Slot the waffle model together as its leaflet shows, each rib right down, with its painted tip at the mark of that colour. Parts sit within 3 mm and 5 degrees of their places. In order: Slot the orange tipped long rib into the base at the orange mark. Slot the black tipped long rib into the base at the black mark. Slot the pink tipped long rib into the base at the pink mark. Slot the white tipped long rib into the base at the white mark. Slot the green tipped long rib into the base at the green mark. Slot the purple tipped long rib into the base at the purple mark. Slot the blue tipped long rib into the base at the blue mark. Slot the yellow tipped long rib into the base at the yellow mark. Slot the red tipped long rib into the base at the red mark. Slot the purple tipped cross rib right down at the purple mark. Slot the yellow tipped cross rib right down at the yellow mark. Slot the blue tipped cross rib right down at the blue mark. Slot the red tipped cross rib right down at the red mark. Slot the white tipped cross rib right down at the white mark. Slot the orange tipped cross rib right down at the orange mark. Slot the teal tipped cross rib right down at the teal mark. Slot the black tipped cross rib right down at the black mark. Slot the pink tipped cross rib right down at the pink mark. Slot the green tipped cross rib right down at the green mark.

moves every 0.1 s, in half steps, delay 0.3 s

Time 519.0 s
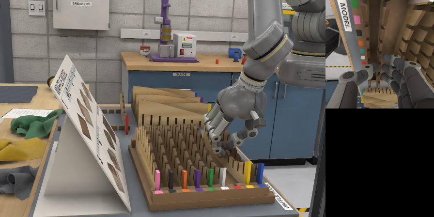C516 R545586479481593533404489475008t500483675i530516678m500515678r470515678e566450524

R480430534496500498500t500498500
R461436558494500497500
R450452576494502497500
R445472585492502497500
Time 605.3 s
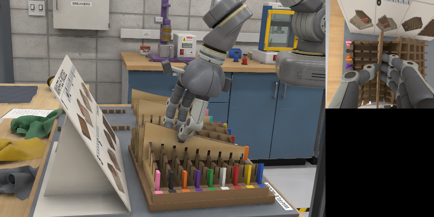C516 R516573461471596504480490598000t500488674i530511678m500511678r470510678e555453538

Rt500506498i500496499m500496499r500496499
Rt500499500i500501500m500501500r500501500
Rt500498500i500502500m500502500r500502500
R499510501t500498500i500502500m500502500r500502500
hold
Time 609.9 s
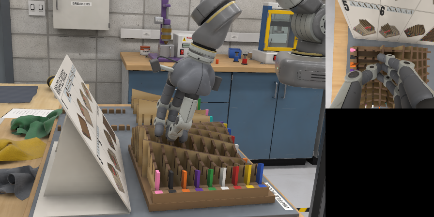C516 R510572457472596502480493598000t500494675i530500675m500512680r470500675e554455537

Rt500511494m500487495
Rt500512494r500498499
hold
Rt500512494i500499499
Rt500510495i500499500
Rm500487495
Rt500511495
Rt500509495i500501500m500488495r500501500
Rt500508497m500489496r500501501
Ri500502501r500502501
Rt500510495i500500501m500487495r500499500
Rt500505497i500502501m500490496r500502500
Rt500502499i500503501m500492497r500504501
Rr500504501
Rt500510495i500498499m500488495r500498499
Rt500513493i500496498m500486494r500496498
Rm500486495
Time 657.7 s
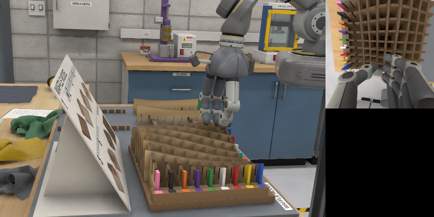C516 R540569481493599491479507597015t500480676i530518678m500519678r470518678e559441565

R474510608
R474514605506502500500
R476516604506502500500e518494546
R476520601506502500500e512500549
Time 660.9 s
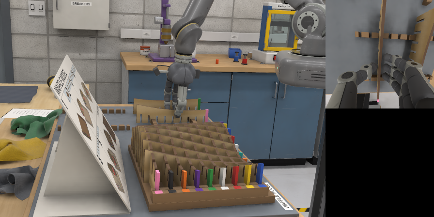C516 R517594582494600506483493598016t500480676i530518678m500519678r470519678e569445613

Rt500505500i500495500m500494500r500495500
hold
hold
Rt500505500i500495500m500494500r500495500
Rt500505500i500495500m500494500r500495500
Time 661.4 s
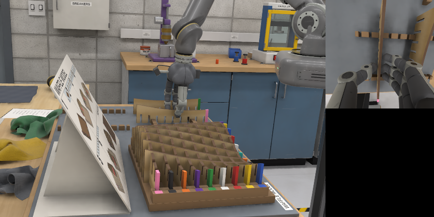C516 R518594582494600506483493598012t500481676i530517678m500517678r470517678e569445613

Ri500495500m500494500r500495500
R500494500t500499500i500499500m500500499r500498500
R497486500t500511495i500495498m500493497r500495498
R497478500t500521489i500490495m500488494r500490495
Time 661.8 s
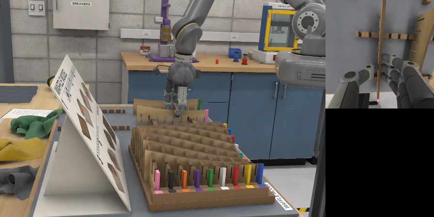C516 R518594582494600506483493598002t500485676i530511678m500511679r470511678e569445613

R500468500t500530484i500485493m500483493r500486493
R501470499t500528485
R501480499m500484493
R500492500
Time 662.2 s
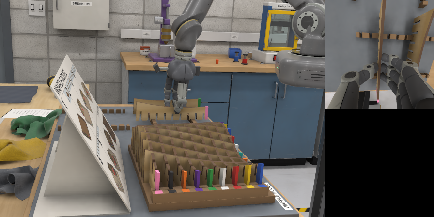C516 R517589582494600506483493598000t500487675i530510678m500510678r470510678e572442613

hold
hold
R500498500
Re501504507
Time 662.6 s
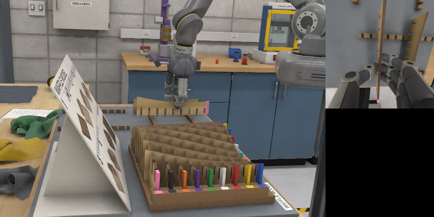C516 R517586582494600506483493598000t500487675i530510678m500510678r470510678e574441612

hold
hold
hold
hold
R504486480
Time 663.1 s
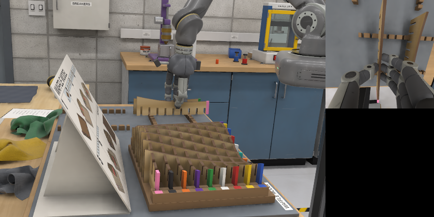C516 R517586582494600506483493598000t500487675i530510678m500510678r470510678e574441613

R506472456
R509468430
R511470408
R510472399501498499500e485488454
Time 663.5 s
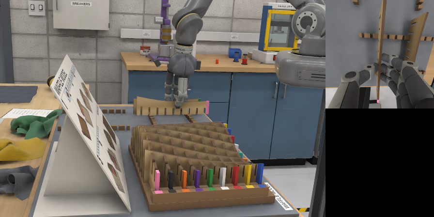C516 R518585580494600506483493598000t500487675i530510678m500510678r470510678e575440612

R507472398e484494455
R509472400e485492454
R512470400500500500500e486492456
R513470401e486496456
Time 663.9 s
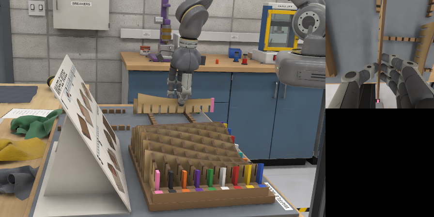C516 R520577559494600507482492598000t500487675i530510678m500510678r470510678e572436600

R514472403500498500500e485498454
R514472400e484500453
R510470399e482502451
R510470399500498503500e481506450
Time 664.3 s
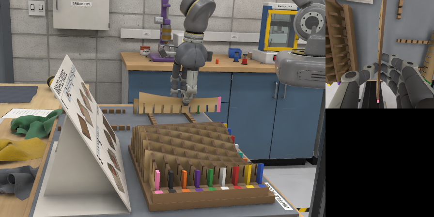C516 R522571537494600507482492598000t500487675i530510678m500510678r470510678e569435589

R512470400
R513472401
R514474400
R515474397500498500500e481516441
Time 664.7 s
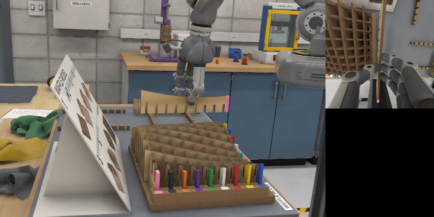C516 R525565517493599508481491598000t500487675i530510678m500510678r470510678e566435581

R513476396e479520438
R512484397e479524433
R509492397e479530430
R510502399501498501500e481536426
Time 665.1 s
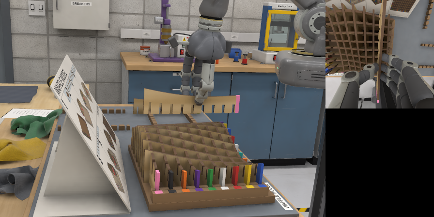C516 R528559495492599508480491598000t500487675i530510678m500510678r470510678e563438568

R510512401e482540421
R510524401499498501500e485546421
R508534408e486550423
R507542434e489544440
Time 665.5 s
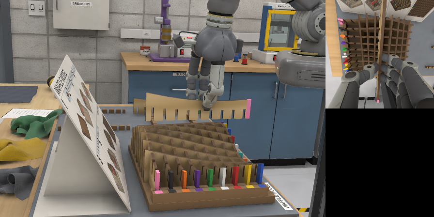C516 R530557472492599509479490597000t500487675i530510678m500510678r470510678e558444552

R506542459e492534461
R504532483e494522481
R502520496e496510493
R500510500e496504498
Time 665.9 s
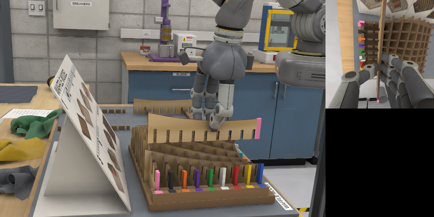C516 R532565453492599509479489597000t500487675i530510678m500510678r470510678e555455535

hold
hold
hold
hold
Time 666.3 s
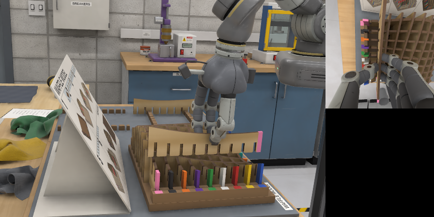C516 R533570450492599508479490597000t500487675i530510678m500510678r470510678e554458532

R500506500501500501500
R499516499503500500500
R499528499
R499536501
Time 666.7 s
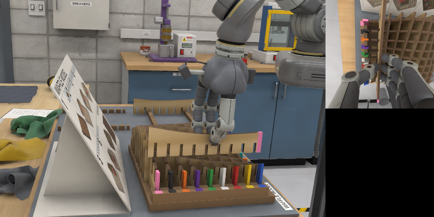C516 R533570450491599509479490597000t500487675i530510678m500510678r470510678e554459532

R500534500
R501528499
R501522499
R500518500
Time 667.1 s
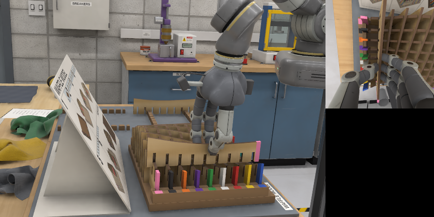C516 R532577450492599510479489597000t500487675i530510678m500510678r470510678e553461530

R500516500
R500514500
R500512500
R500510500
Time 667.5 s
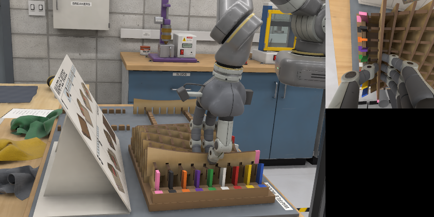C516 R533582450492599510479489597000t500487675i530510678m500510678r470510678e552465528

R500508500
hold
hold
hold
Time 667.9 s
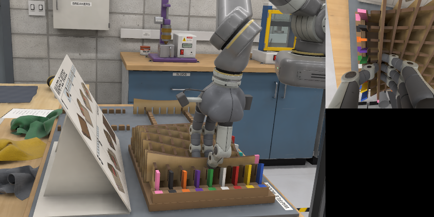C516 R532584450492599510479489597000t500487675i530510678m500510678r470510678e551466528

Rt500514494i500492497m500492497r500493497
Rt500501500i500499500m500499500r500499500
Rt500498500i500501500m500501500r500501500
Rt500497500i500503500m500503500r500503500
Rt500497499i500504499m500503499r500504499
hold
Ri500502500r500502500
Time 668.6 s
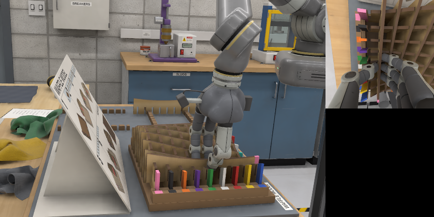C516 R532585450492599510479489597003t500485676i530512678m500511679r470511678e551466528

Rt500499500m500503500
Ri500501500r500501500
Ri500501500r500501500
Rt500499501
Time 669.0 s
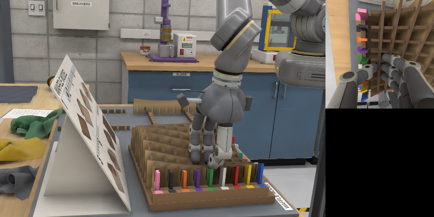C516 R533585450492599509479489597008t500483675i530515678m500514678r470515677e551466528

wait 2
R501474501t500497500i500503500m500502500r500503500e499490511
R500448508t500497500
R495440539i500502500
R494448573t500499500
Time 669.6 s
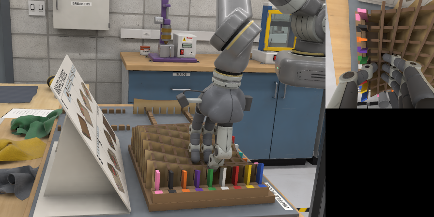C516 R532585450492599510479489597011t500482676i530516678m500516678r470516678e551466528

R487458593500500497500
R483470603e503456586
R481480604500502497500e505462588
R481486607500502497500e510464585
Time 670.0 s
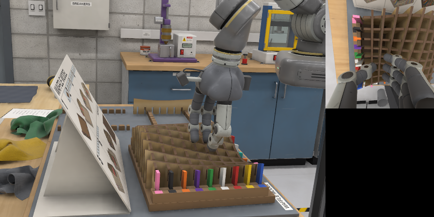C516 R532573458491599509478489597016t500479676i530518678m500518678r470519678e553456537

R481492607e513468580
R480498605500500497500
R480502605500502497500
R481504607500502497500
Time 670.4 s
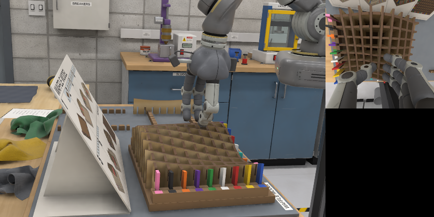C516 R528568481493599508479490597016t500479676i530518678m500518678r470519678e554447556

R482508608e518486567
R481512607e515492567
R478516607500502497500
R480516608
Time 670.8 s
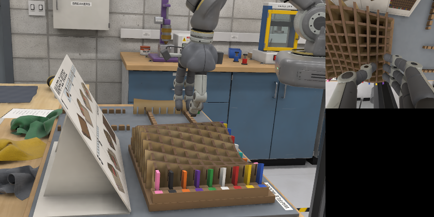C516 R523568504494600508479491597016t500479676i530518678m500518678r470519678e559441572

R484516607
R485514606e522496556
R485512606500502497500e521502559
R483512605e522502553
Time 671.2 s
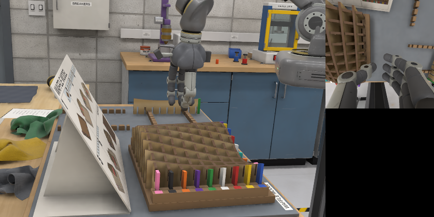C516 R518572531496600507480492598016t500479676i530518678m500518678r470519678e565438590

R480514605e520504549
R480516605e518508549
R480518605499500499500
R483516605499502499500
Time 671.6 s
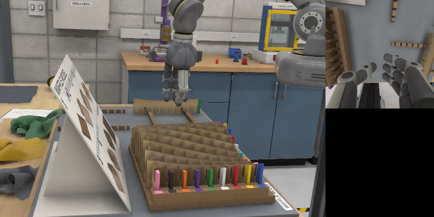C516 R515574552497600507481493598016t500479676i530518678m500518678r470519678e568439600

R483514605
R483514605501502499500e516518547
R481514607e515524552
R483514605
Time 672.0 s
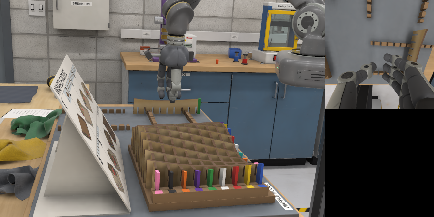C516 R510578578498600506481494598016t500479676i530518678m500518678r470519678e573442613

R486512586500500500500
R489510562
R493508539501500499500
R495506521
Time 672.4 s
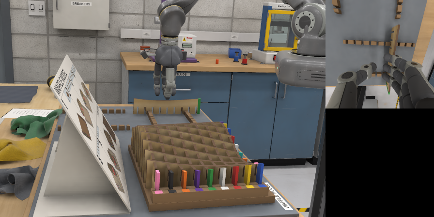C516 R507581599499600506482494598016t500479676i530518678m500518678r470519678e576445621

R497504508
hold
hold
hold
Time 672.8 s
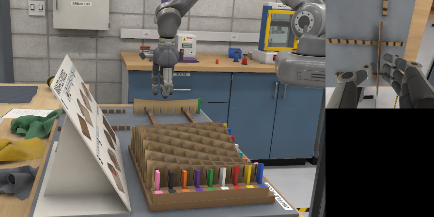C516 R505583608500600506482494598016t500479676i530518678m500518678r470519678e576448625

hold
R501514499500502500500
R503528497499502501500
R502534496
R501532499e487520509
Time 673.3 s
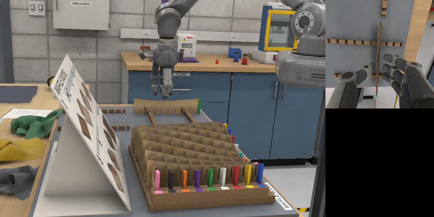C516 R505584609500600506482494598016t500479676i530518678m500518678r470519678e576449625

R500524500e488518508
R500516500e493510504
hold
hold
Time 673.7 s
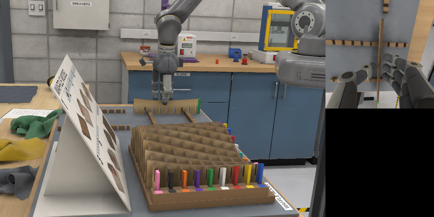C516 R506591608499600506483494598016t500479676i530518678m500518678r470519678e573453627

R500500500
hold
hold
hold
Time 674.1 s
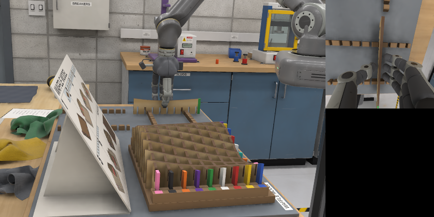C516 R505592608499600506483494598016t500479676i530518678m500518678r470519678e572453627

Rt500505500i500496500m500495500r500496500
hold
Rt500505500i500496500m500495500
Rt500505500i500495500m500494500r500496500
Rt500505500m500494500r500496500
Rt500505500i500495500m500494500
Rt500500499i500495500m500500499r500496500
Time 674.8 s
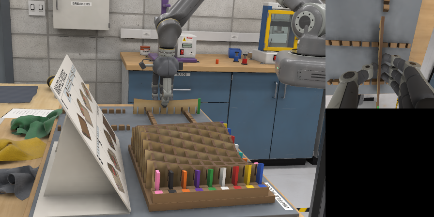C516 R505592608499600506483494598007t500483676i530515678m500514678r470515678e572453627

Rt500500499i500500499m500500499r500496500
R500496500t500503499i500499500m500496499r500501500
R501486499t500514494i500495497m500491497r500497498
R501476499t500525489i500489496m500486495r500491496
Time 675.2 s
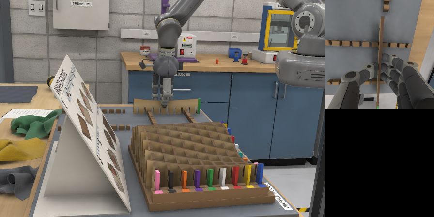C516 R505592608499600506483494598003t500485677i530511679m500511679r470512678e572453627

R500468500t500530484i500484493m500482492r500486494
R500470500r500486494
R500478500m500481492
R500488500
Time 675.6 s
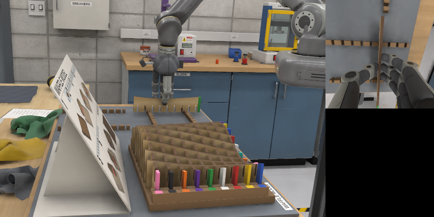C516 R506589608499600506483494598001t500487676i530511678m500511679r470511677e574451626

hold
hold
hold
R502490479
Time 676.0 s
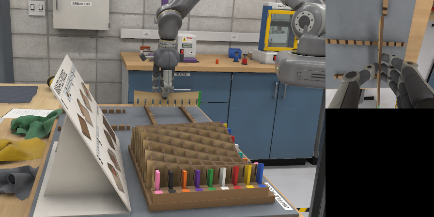C516 R506585608499600506483494598000t500488676i530510678m500510679r470511678e576448625

R506478454e502484482
R509474424e497480470
R511478406e488478460
R512480397e484478455
R513476399e486482456
